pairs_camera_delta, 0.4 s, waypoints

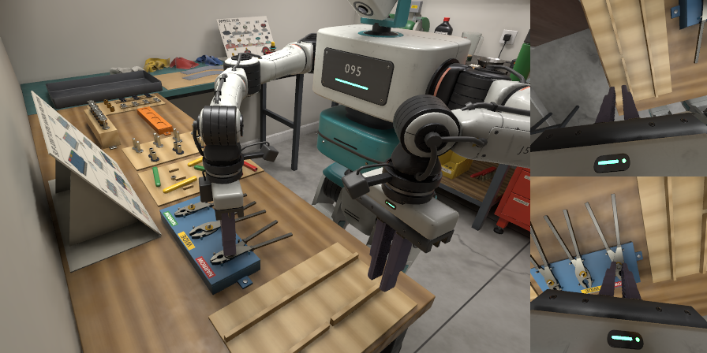R -73 138 654, -1 85 52, 21 51 -83, 13. L 187 160 519, 0 85 53, -47 -47 75, 15. Base. Camera 521, 1 -85 -53

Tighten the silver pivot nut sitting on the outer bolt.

R: position x=+1 y=+0 z=+0 rotation rx=+0.0 ry=+41.8 rz=+25.7 grip=-13 | L: position x=+0 y=+0 z=+0 | base forward=+0 left=+0 turn_left=+0.0
